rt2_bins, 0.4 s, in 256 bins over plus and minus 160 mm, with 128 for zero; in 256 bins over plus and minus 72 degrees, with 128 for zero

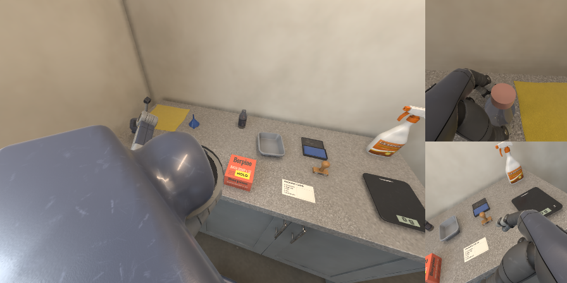R 487 -52 263, -21 82 -53, 98 18 -10, 96, tips 15 -12 123, 24 105 124, 6 106 125, -10 40 66, -22 39 60. L 40 868 75, 34 58 -74, 87 -50 0, 41, tips 15 -18 124, 24 -73 125, 6 -74 125, -10 -40 61, -21 -40 55. Camera 69 76 612, 32 65 -69, 90 -45 0

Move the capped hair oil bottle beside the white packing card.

0 128 128 128 128 128 128 0 128 128 128 128 128 128 128 128 128 128 128 128 128 128 128 131 105 152 128 128 127 188 128 127 128 128 128 128 128 128 128 128 128 126 128 127 127
